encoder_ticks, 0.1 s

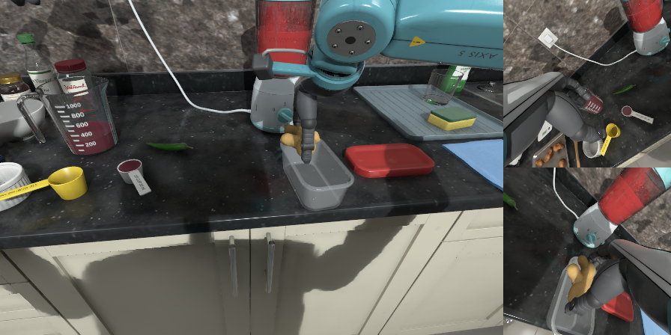R joints 135 33 -99 101 -102 84 -102, 595 -137 1004, 0 0 -100, 99 -17 0, 83, tips 15 -3 125, 21 95 125, 4 96 125. L joints 143 33 -75 75 86 -104 41, 570 210 1211, 0 0 -100, -100 0 0, 60, tips 15 -10 124, 21 -84 126, 4 -84 125. Torso joints 155. Camera 226 -10 1221, 80 -9 -59, -11 -99 0
3580,2421,925,3203,890,3006,889,83,15,-3,125,21,95,125,4,96,125,3677,2423,1194,2897,3027,860,2517,60,15,-10,124,21,-84,126,4,-84,125,155

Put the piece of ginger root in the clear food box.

3559,2500,934,3239,886,2942,766,69,16,14,126,21,85,126,4,91,125,3677,2423,1194,2897,3026,860,2517,60,15,-10,124,21,-85,126,4,-84,125,155
